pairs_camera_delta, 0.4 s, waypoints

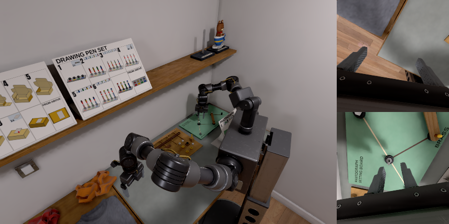R 299 44 1762, 4 80 60, 95 15 -27, 35. L -165 356 942, 4 80 59, 49 -53 69, 110. Base. Camera 1201, -4 -80 -59

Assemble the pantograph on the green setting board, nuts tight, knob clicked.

R: position x=-152 y=+52 z=-60 rotation rx=+0.5 ry=+14.2 rz=+10.7 | L: position x=+0 y=+1 z=+0 rotation rx=+0.1 ry=+0.0 rz=+0.0 | base forward=+0 left=+0 turn_left=+0.0
